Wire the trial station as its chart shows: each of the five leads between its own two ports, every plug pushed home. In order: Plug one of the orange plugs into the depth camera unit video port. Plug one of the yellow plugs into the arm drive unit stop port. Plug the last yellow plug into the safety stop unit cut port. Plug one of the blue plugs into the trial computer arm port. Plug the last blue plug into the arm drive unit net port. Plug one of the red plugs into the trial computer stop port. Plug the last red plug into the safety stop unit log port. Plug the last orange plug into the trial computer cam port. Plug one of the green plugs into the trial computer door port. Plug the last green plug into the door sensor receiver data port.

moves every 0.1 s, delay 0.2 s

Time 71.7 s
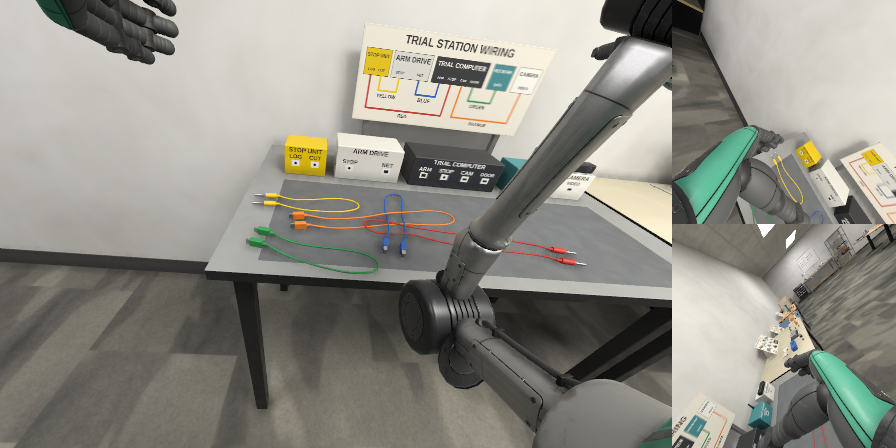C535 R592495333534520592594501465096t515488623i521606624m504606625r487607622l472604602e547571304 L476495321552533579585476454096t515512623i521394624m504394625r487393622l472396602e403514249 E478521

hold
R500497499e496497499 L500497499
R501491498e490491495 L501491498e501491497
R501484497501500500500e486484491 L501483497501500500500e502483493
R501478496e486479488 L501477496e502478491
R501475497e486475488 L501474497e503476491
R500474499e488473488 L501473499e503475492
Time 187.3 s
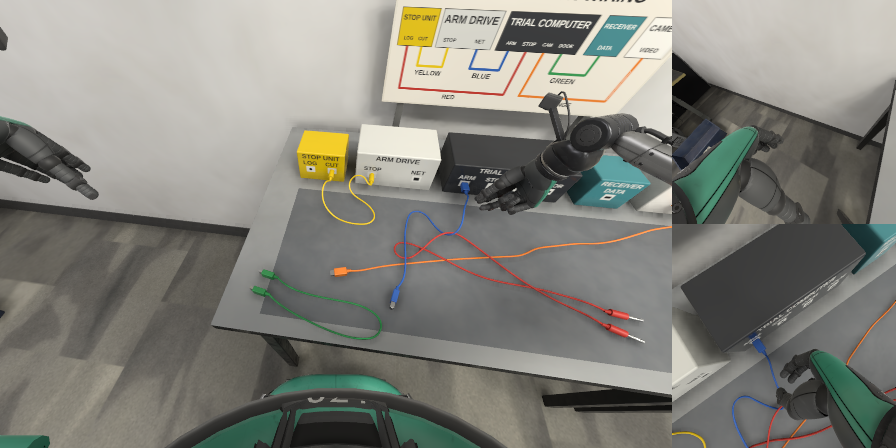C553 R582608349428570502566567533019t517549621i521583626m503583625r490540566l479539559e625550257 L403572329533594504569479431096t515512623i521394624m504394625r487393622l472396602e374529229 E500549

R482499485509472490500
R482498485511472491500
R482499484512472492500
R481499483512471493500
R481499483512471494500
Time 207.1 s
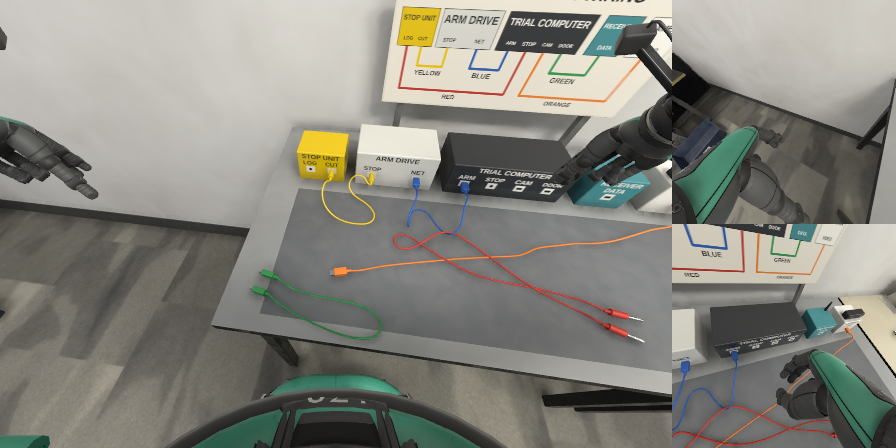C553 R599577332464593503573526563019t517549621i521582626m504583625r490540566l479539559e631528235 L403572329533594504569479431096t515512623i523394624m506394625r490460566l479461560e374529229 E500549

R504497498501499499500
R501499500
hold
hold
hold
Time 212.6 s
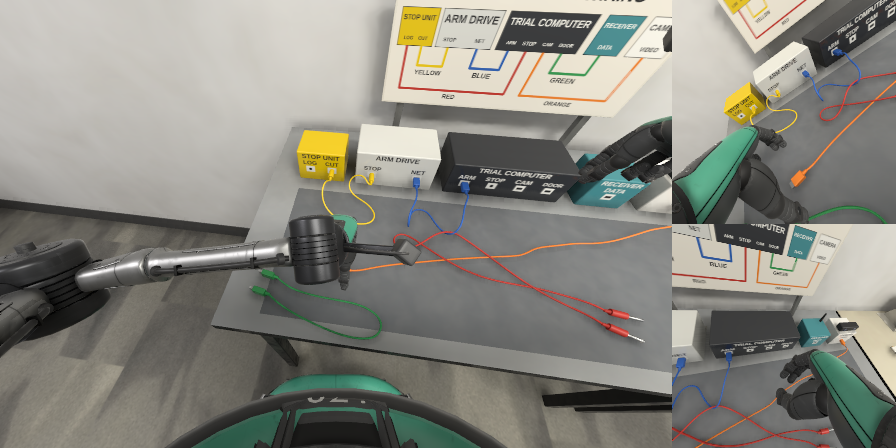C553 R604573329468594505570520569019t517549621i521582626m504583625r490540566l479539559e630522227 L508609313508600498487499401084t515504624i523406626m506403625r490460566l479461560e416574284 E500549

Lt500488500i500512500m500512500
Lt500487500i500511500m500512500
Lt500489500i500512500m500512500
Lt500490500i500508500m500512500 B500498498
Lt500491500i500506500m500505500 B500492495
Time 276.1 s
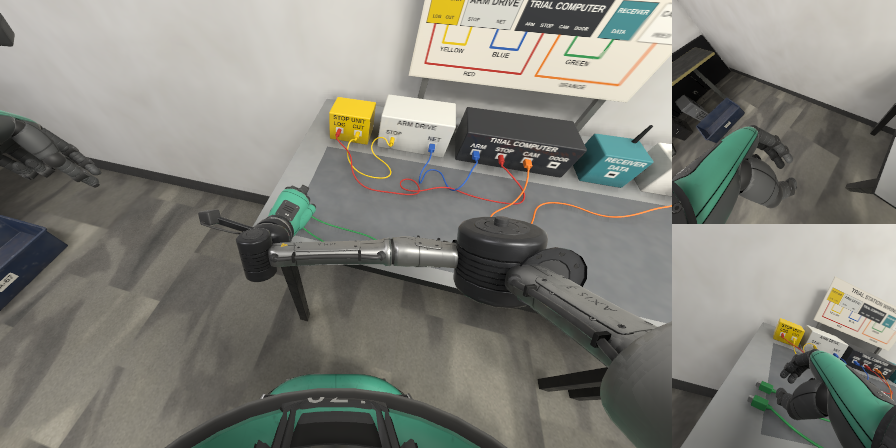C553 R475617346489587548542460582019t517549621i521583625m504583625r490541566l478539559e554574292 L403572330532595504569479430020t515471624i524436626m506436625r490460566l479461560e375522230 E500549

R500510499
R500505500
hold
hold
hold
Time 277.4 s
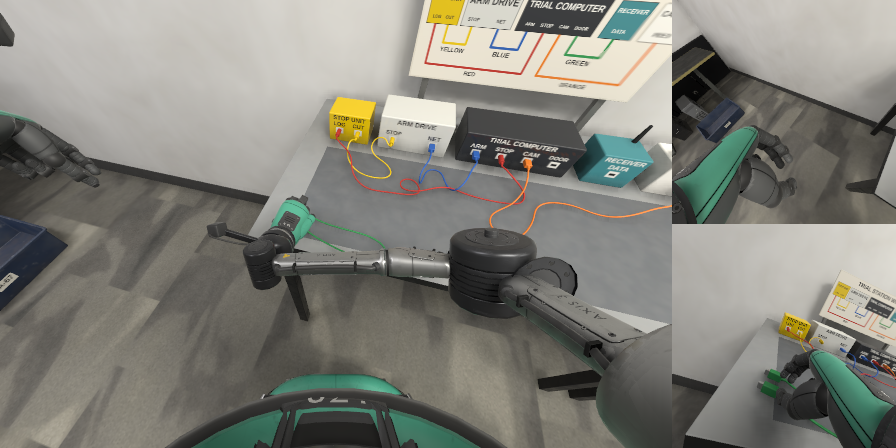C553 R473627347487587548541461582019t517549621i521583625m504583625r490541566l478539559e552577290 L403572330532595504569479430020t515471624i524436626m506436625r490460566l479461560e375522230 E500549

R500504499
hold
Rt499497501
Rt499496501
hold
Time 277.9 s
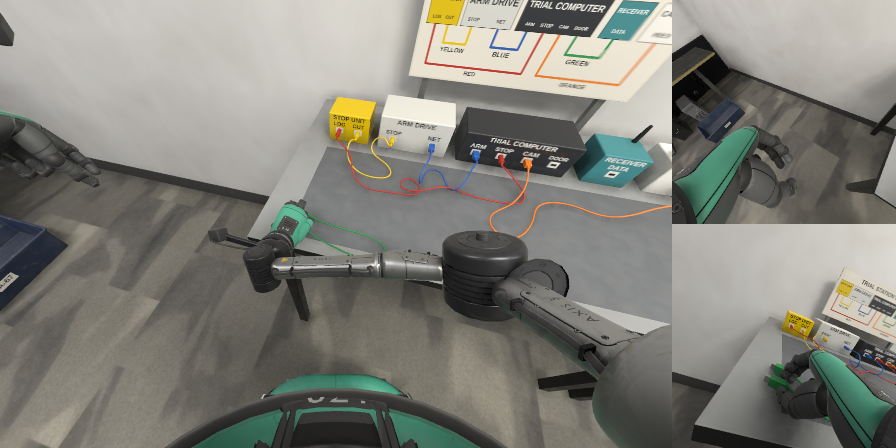C553 R472630348487587548541461583017t518551620i521583625m504583625r490541566l478539559e550578289 L403572330532595504569479430020t515471624i524436626m506436625r490460566l479461560e375522231 E500549

hold
Rt498496500
hold
Rt498498500
R500499500t499500501
R500498500t499502501
Rt500503501
Rt500501501
Rt500499501
Rt500498501
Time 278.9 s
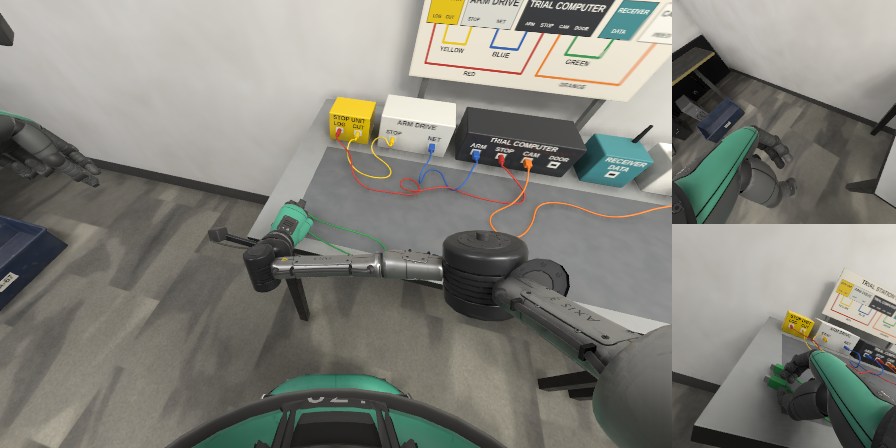C553 R472630348487587548541461583017t516551620i521583625m504583625r490541566l478539559e551577289 L403572330532595504569479430020t515471624i524436626m506436625r490460566l479461560e375522230 E500549

Rt501502499i500492500m500492500
Rt502503498i501493502m500493503
Ri502493502m499492502
Rt501501499i502493501m500491500
Ri502491500m500488498
Rt500501499i502489499m500488498
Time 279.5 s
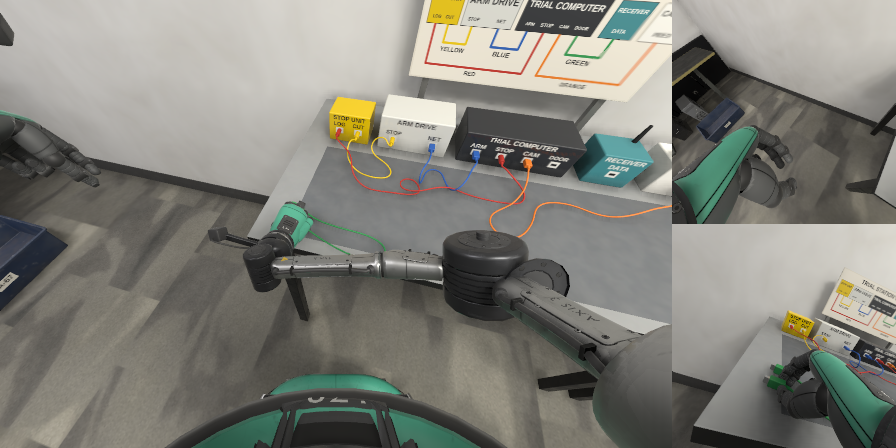C553 R472630348487587548541461583009t518553619i522577627m504576627r490541566l478539559e550577289 L403572330532595504569479430020t515471624i524436626m506436625r490460566l479461560e375522230 E500549

Ri500488499m500488498
Rt500506497i499489498m500488497
Rt500510495m501487495
Rt500514493
R500502499499500500500
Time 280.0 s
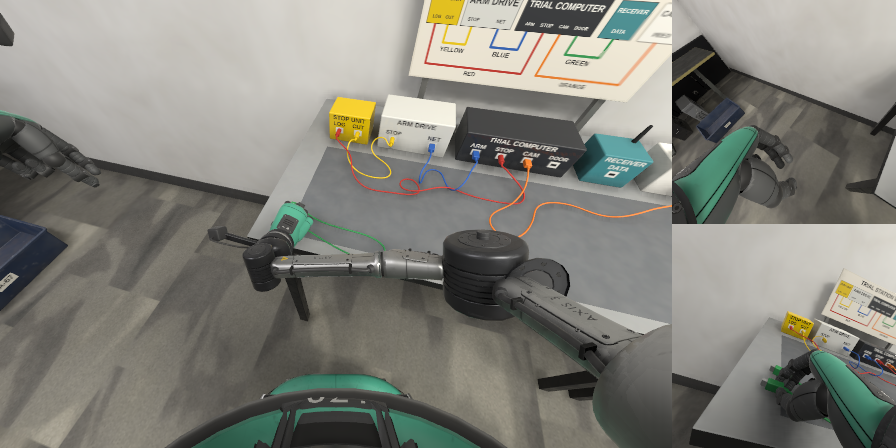C553 R472629348487587548541460582005t518549620i524570628m503567627r490541566l478539559e550577290 L403572330532595504569479430020t515471624i524436626m506436625r490460566l479461560e375522231 E500549

Rt500505498
Rt499508497
R500501499t499511496
R501494499t499515494
R503484500498502501500t499519492
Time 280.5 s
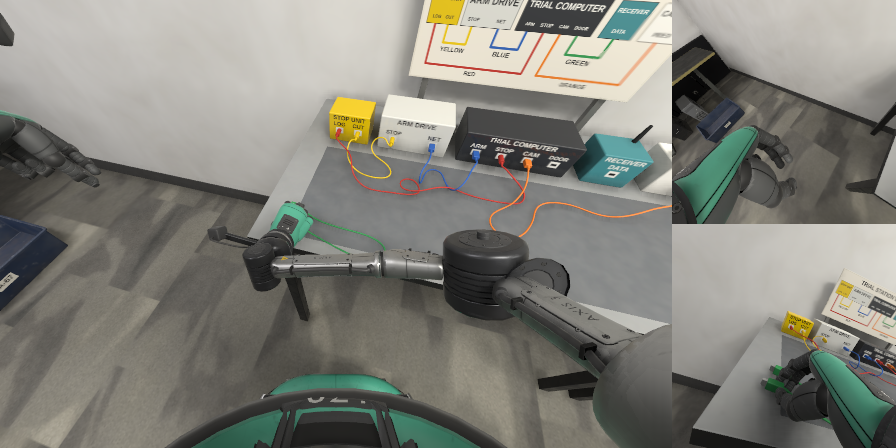C553 R472629348487587548541461582005t518548621i524570627m504566626r490541566l478539559e551577290 L403572330532595504569479430020t515471624i524436626m506436625r490460566l479461560e375522231 E500549

R511473502494506503500t499522489
R520469503489510505500e515491508
R531470505485515509500e519492506
R538472506482519512500e522496503
R542476505481521514500e524499500
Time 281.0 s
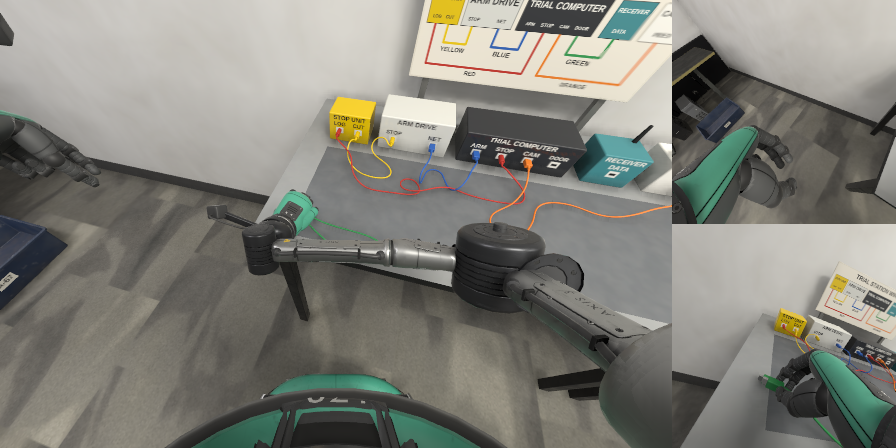C553 R477620348487590541549470582004t518551621i524572627m503567626r490541566l478539559e555575292 L403572330533594504569479430020t515471624i524436626m506436625r490460566l479461560e375522230 E500549

R544480505482521515500
R545486506483521516500
R547493505484521518500
R549497505486521519500
R549499504488520520500e533508483
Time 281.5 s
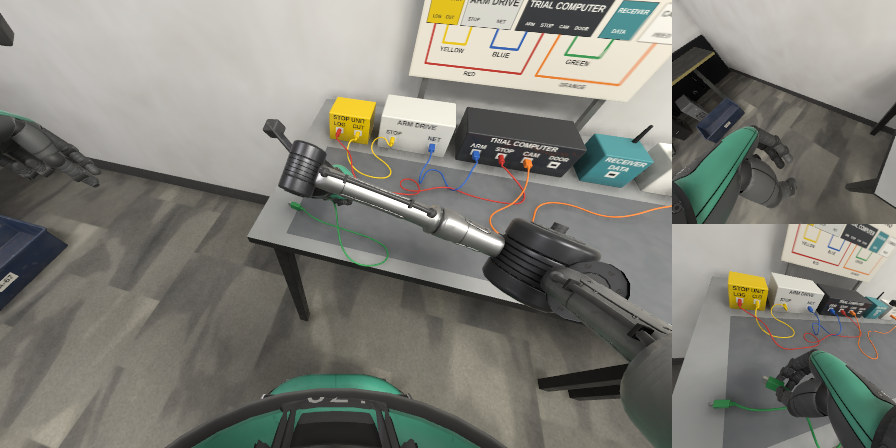C553 R499608350472594518578511561004t518551621i524572628m503567626r490541566l478539559e568575291 L403572330533594504569479430020t515471624i524436626m506436625r490460566l479461560e375522230 E500549

R549501504490520521500e534507480
R549501503491520521500
R549502503493520522500
R549502503495520523500
R550503502497520523500
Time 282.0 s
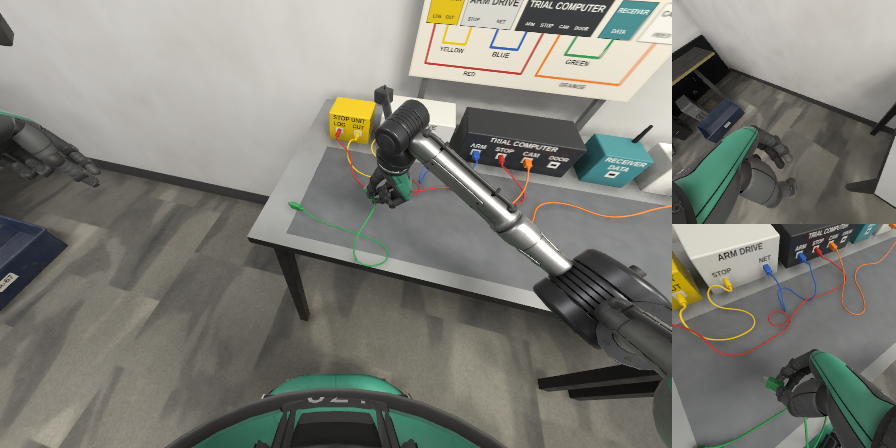C553 R524607352443581514582553523004t518551621i524572628m503567626r490541566l478539559e586580280 L403572330533594504569479430020t515471624i524436626m506436625r490460566l479461560e375522230 E500549

R550503502498519523500
R550504502500518521500e524504464
R550505502502516518500
R544505502502512514500
R536505502502509511500
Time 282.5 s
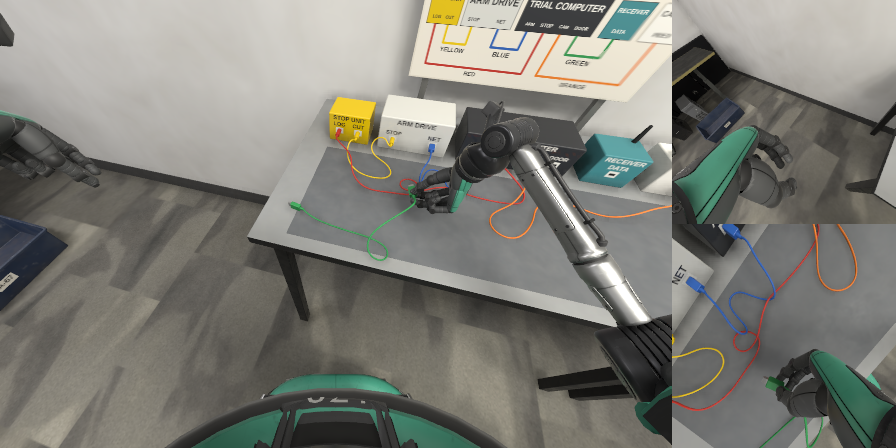C553 R550608355423553535555584494004t518551621i524572628m503567626r490541566l478539559e600585262 L403572330533594504569479430020t515471624i524436626m506436625r490460566l479461560e375522230 E500549

R524503501502506507500
R513502501501504504500
R506501501
hold
hold
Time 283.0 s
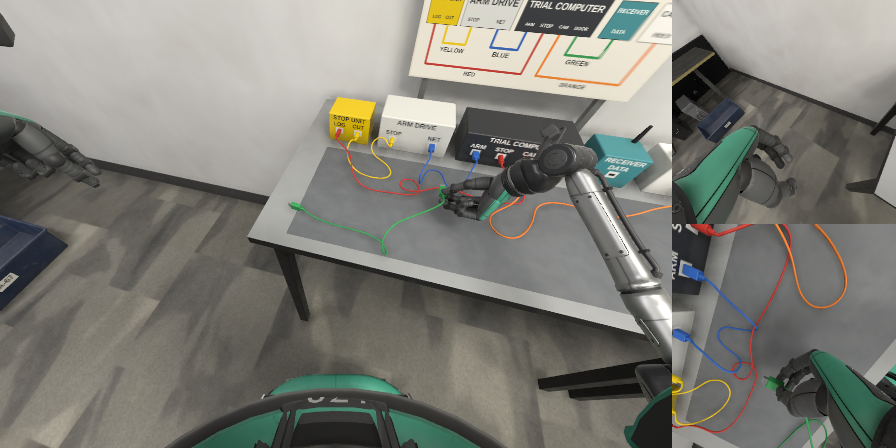C553 R567609356421537549537592490004t518551621i524572628m503567626r490541566l478539559e604585252 L403572331532595504569479430020t515471624i524436626m506436625r490460566l479461560e375522231 E500549

hold
hold
hold
R499499499
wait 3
B501497500
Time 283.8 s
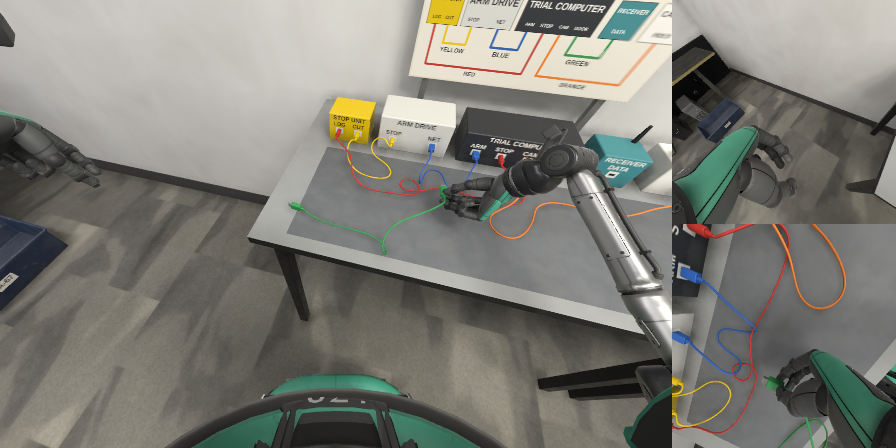C553 R567609356421537550537592489004t518551621i524572628m503567626r490541566l478539559e604586252 L403572331532595504569479430020t515471624i524436626m506436625r490460566l479461560e375522231 E500549

B503489498
B506478495
B509466493
B511455491
B513447490
B515442488
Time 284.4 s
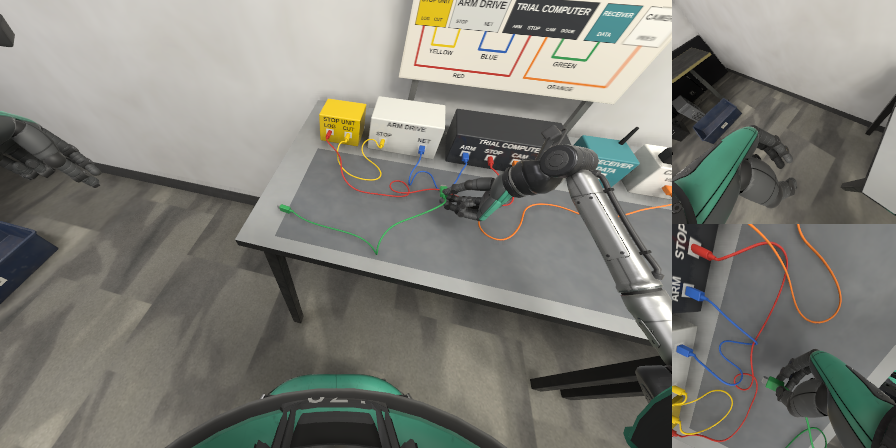C553 R568609356422537550537592489004t518551621i524572628m503567626r490541566l478539559e606586252 L404572331533594504568479430020t515471624i524436626m506436625r490460566l479461560e376522231 E500549

B516439488
B516438488
B516439488
B515443488
B513449490
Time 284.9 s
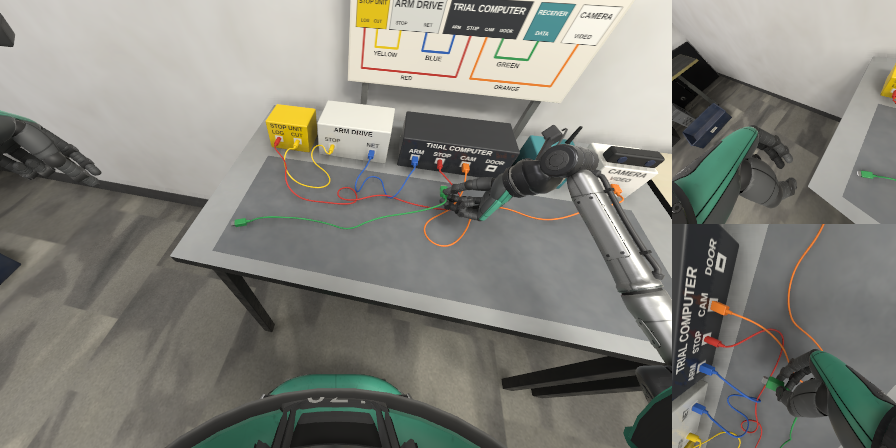C553 R567609356421537550537592489004t518551621i524572628m503567626r490541566l478539559e604586251 L403572330532595504569479430020t515471624i524436626m506436625r490460566l479461560e375522230 E500549

R498499499 B511458492
B508469494
B505481496
hold
hold
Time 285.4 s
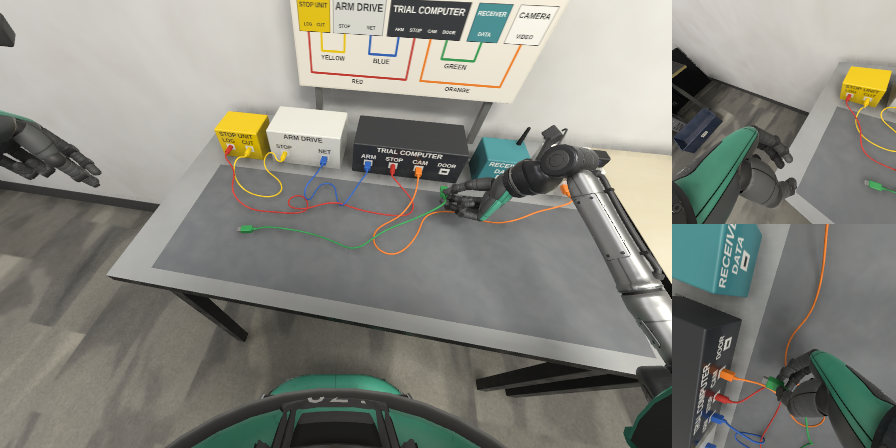C553 R567610356421537550536593489004t518551621i524572628m503567626r490541566l478539559e603585251 L403572330532595503569479430020t515471624i524436626m506436625r490460566l479461560e373522230 E500549

hold
hold
hold
R505507511
R506513520
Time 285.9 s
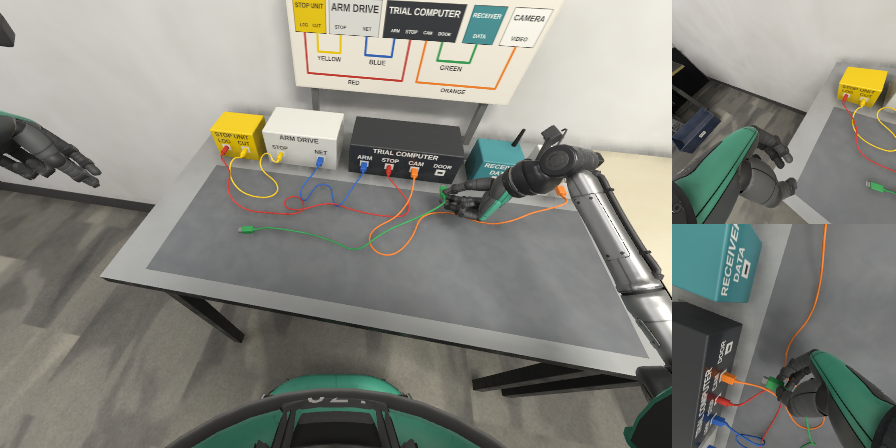C553 R567609356422537550537592489004t518551621i524572628m503567626r490541566l478539559e605586252 L403572331533594504569479430020t515471624i524436626m506436625r490460566l479461560e375522231 E500549

R505514521
R505511518
R504508513
R504505508
R502503504
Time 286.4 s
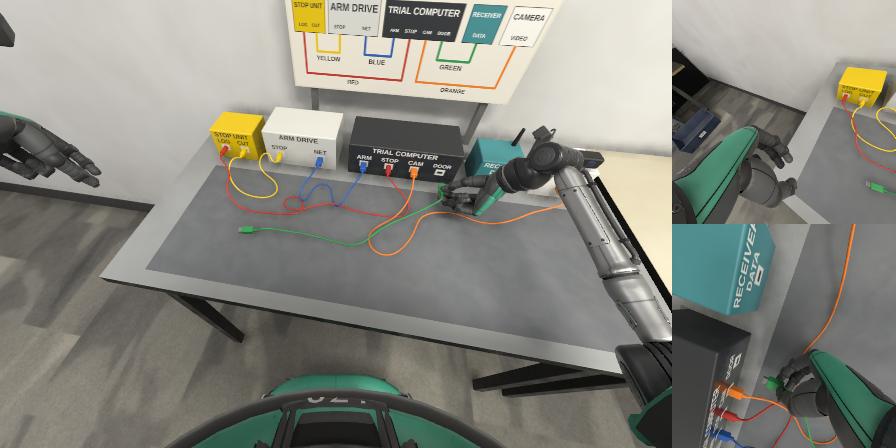C553 R569615364421537549537592489004t518551621i524572628m503567626r490541566l478539559e601585258 L403572330532595504569479430020t515471624i524436626m506436625r490460566l479461560e375522230 E500549

hold
hold
hold
hold
hold
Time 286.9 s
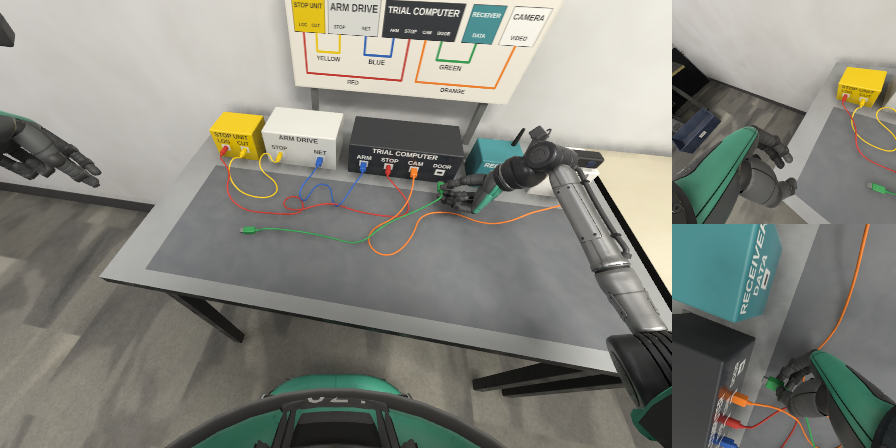C553 R570616366421537550537592489004t518551621i524572628m503567626r490541566l478539559e600585260 L403572331532595504569479430020t515471624i524436626m506436625r490460566l479461560e375522231 E500549

hold
R501499500
R502499500
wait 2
R500500500
hold
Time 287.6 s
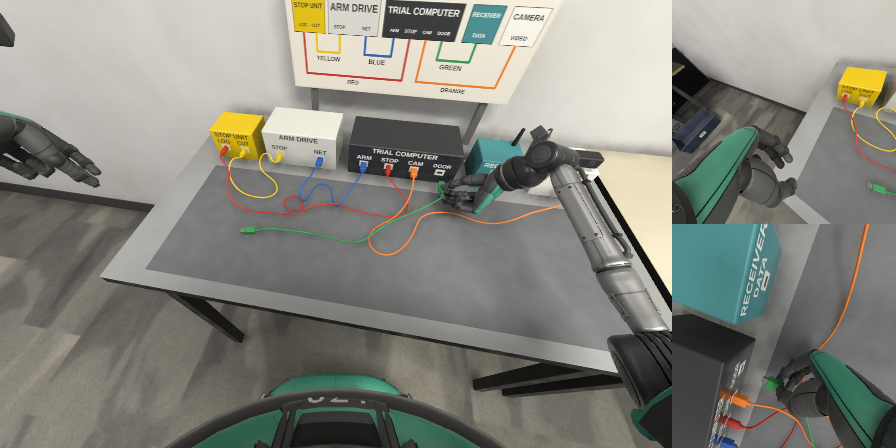C553 R571616366421537550537592489004t518551621i524572628m503567626r490541566l478539559e600585260 L403572331532595504569479430020t515471624i524436626m506436625r490460566l479461560e375522231 E500549

R501501504501500501500
R503503511502499502500
R505504516503499503500
R505505517503499503500
R505503515502499502500
R503501511
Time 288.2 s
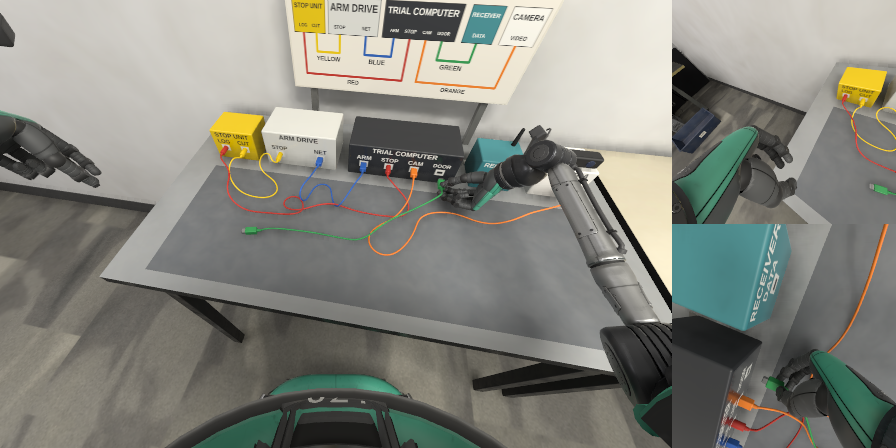C553 R572618371420534550534594492004t518551621i524572628m503567626r490541566l478539559e598585263 L403572331532595504569479430020t515471624i524436626m506436625r490460566l479461560e375522231 E500549

R502500508
R501500506
R501500504
R501500503
R501499503
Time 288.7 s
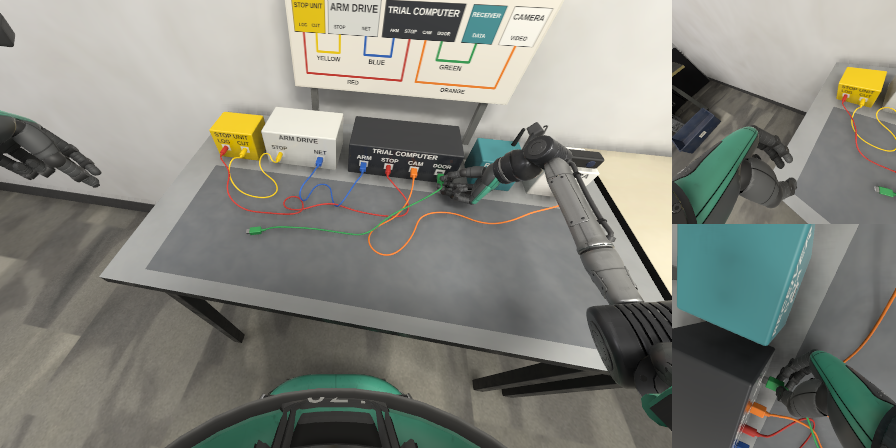C553 R573618376419531549533594494004t518551621i524572628m503567627r490541566l478539559e596583269 L403572331532595504569479430020t515471624i524436626m506436625r490460566l479461560e375522231 E500549

hold
hold
hold
R501499503
R501499505
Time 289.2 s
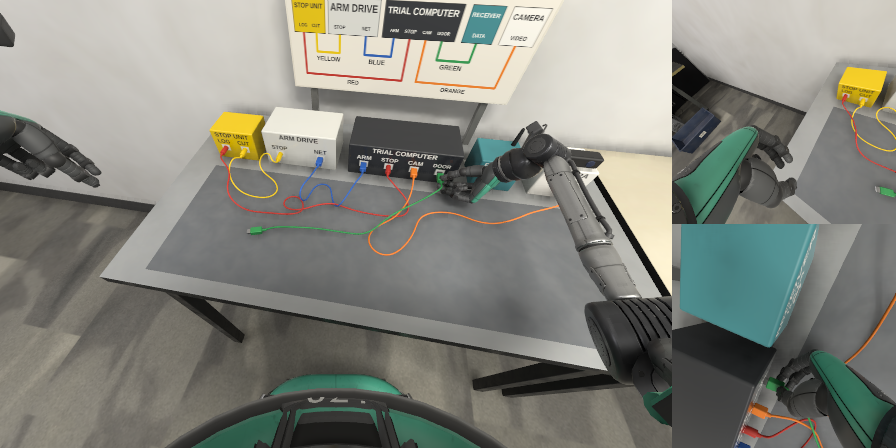C553 R574618377419532549533594494004t517551621i524572628m503568626r490541566l478539559e596582270 L403572331532595504569479430020t515471624i524436626m506436625r490460566l479461560e375522231 E500549

R501498507
R501498508
R501498509
R501498511
R501497511
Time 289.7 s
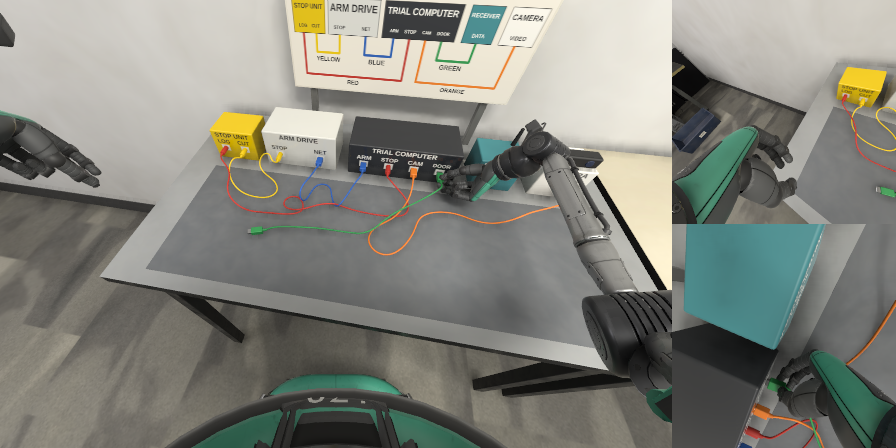C553 R574618379419532549533594493004t515552621i524572628m503569627r490541566l478539559e595582272 L403572331532595504569479430020t515471624i524436626m506436625r490460566l479461560e375522231 E500549

R501497511t509516492
Rt512514493m502484495
Rt513514492m502484495
Rt513515492
Rt513515492
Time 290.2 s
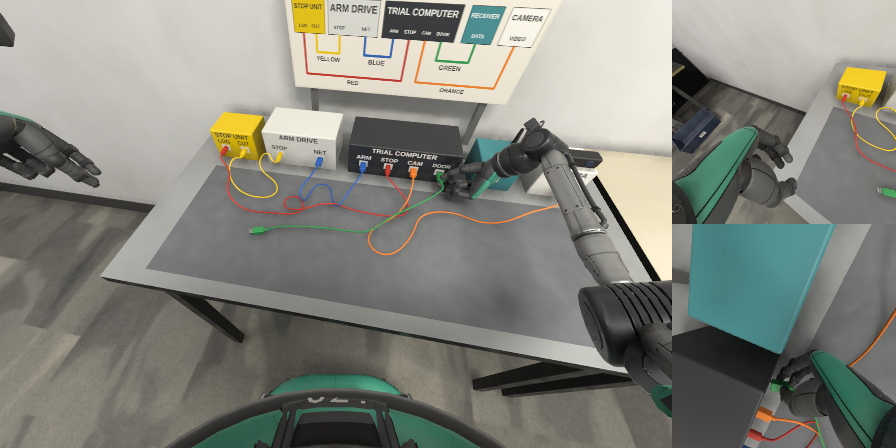C553 R574618381419532548533594492003t514554620i524574628m502570627r490541566l478539559e594580275 L403572331532595504569479430020t515471624i524436626m506436625r490460566l479461560e375522231 E500549

hold
hold
R500498507
R498497505
R498496505
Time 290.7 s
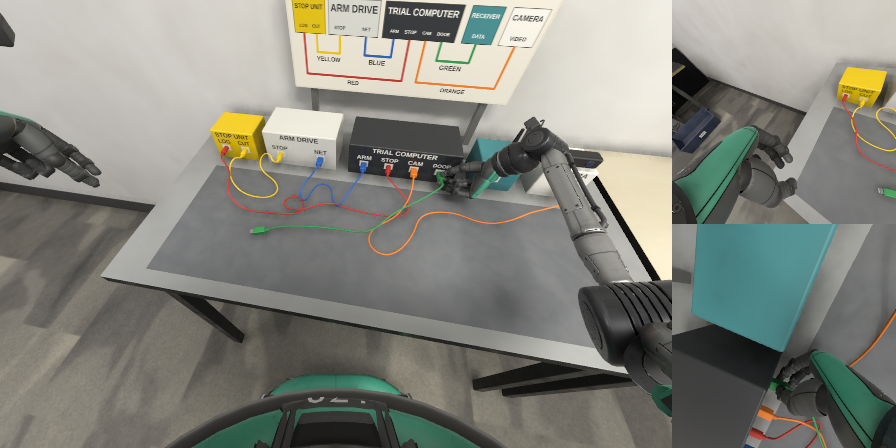C553 R574618381419532549533594492003t520553621i524573628m502568627r490541566l478539559e594580275 L403572331532595504569479430020t515471624i524436626m506436625r490460566l479461560e375522231 E500549

R498497505
R499497506
R500497508
R500498509
R500498510
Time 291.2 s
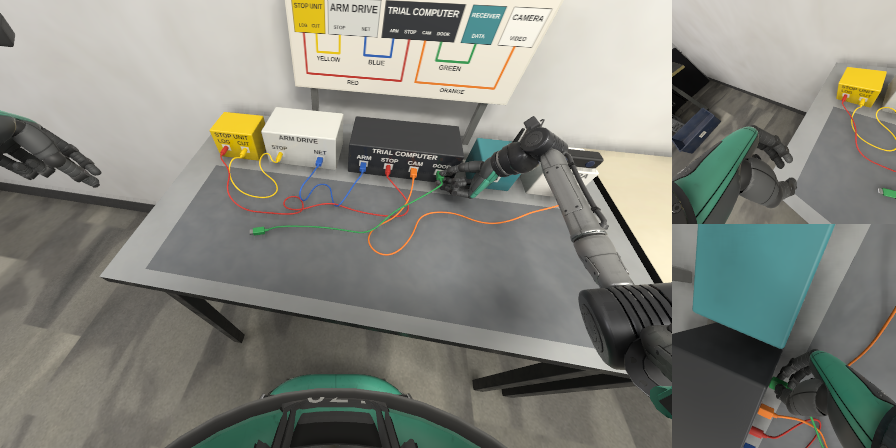C553 R573618381419532549533594493003t521553621i524574628m503567627r490541566l478539559e594581274 L403572331532595504569479430020t515471624i524436626m506436625r490460566l479461560e375522231 E500549

R500498510
hold
hold
R501499503
R501500498
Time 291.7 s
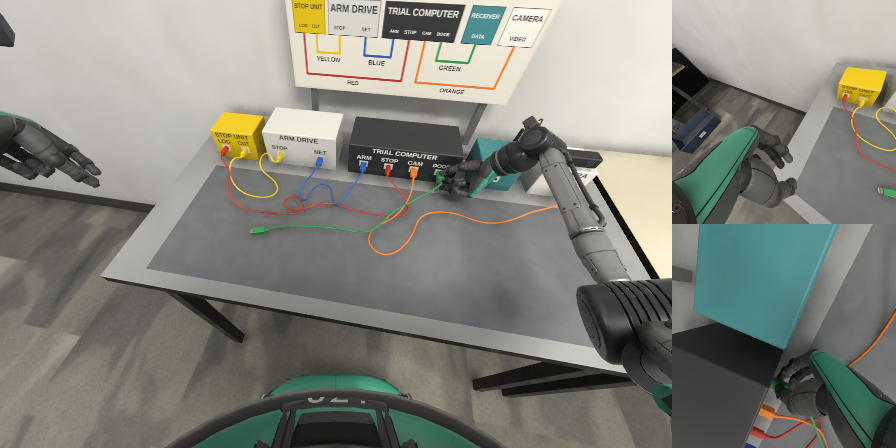C553 R573618381419532549533594492003t521553621i524574628m502568627r490541566l478539559e594580275 L403572331532595504569479430020t515471624i524436626m506436625r490460566l479461560e375522231 E500549

R501501497
R501501497
Rt499517491
R501500498t496518490
Rt494518490
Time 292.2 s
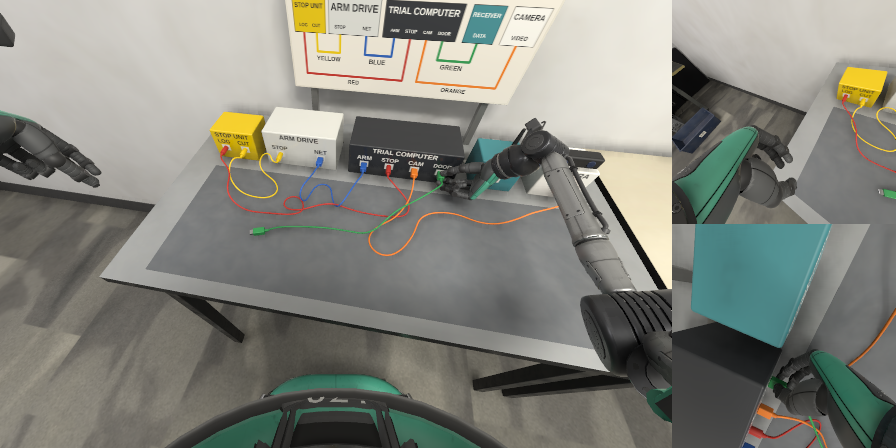C553 R573618379419531550533594494003t524552621i525574628m503566627r490541566l478539559e595582272 L403572331532595504569479430020t515471624i524436626m506436625r490460566l479461560e375522230 E500549

hold
Rt487503497i501507500m500508500
Rt482494498i501513500m500509500
Rt482495495i501514499m501509499
Rt491493497i501508500m501509499
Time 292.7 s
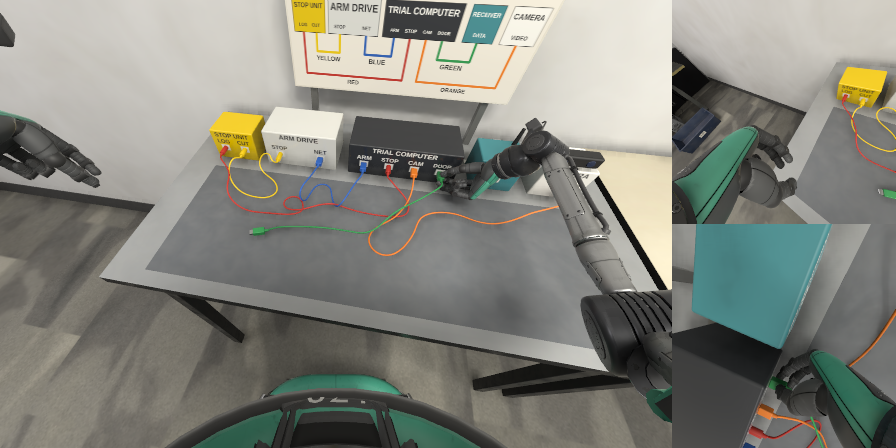C553 R574618379419531550533594494006t516553620i525577628m503572627r490541566l478539559e595582271 L403572330532595504569479430020t515471624i524436626m506436625r490460566l479461560e375522230 E500549

Rt506497501i498499499m500509499
Rt512500504i496497499m500505499
Rt511502504i496499499
Rt506502502i497498499
Rt503502500
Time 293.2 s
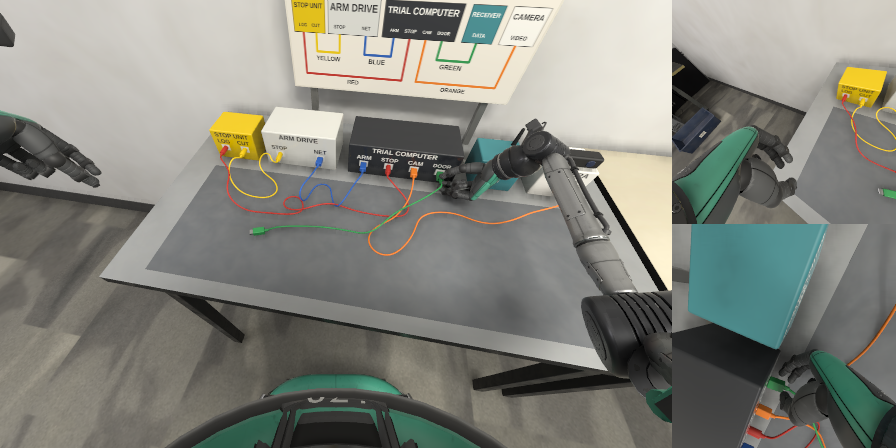C553 R574618379419531550533594494022t512547620i523585627m503583626r490541566l478539559e595582271 L403572330532595504569479430020t515471624i524436626m506436625r490460566l479461560e375522230 E500549

hold
hold
R503496496t499484503i503500499m503497500
R506491491t498474504i503494500m503492500
R509485485i502489500m502488500
R507481479500498499500t499489501i500499500m501500500
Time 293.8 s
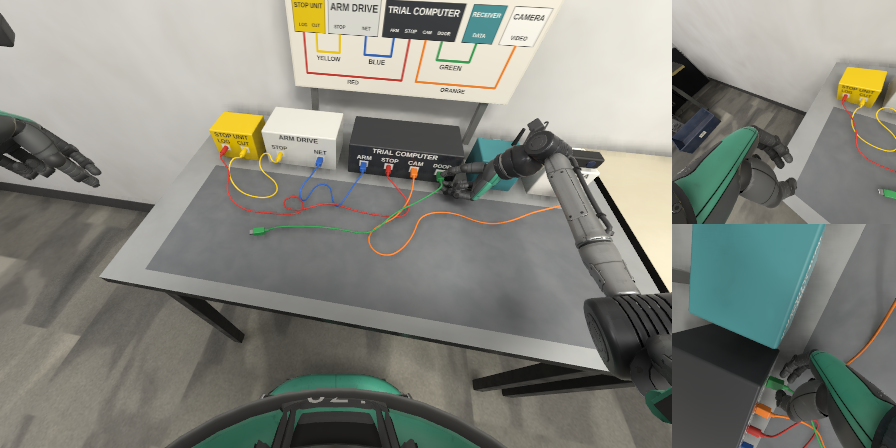C553 R575617378419532550533594494026t516541622i523582625m505581625r490541566l478539559e596582270 L403572330532595504569479430020t515471624i524436626m506436625r490460566l479461560e375522230 E500549

R495481475499491495500t500501499i500502499m500502499r500500499
R479483476498483490500t500498500i500495500m500497500r500499500
R465489483498477486500
R456494490499474484500m500494500
R451497494501473483500
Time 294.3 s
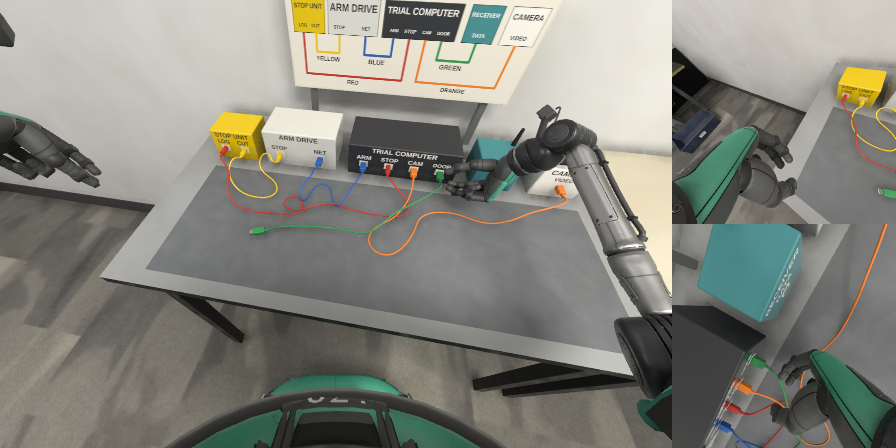C553 R571609366416541536543590498034t515525624i524574625m506574625r490540566l478539559e601581264 L403572331532595504569479430020t515471624i524436626m506436625r490460566l479461560e374522231 E500549

R450498494502472483500m500499500
R448498493503473483500
R447497492505473483500e483493522
R445498492507473484500e481493521
R444498491508474485500
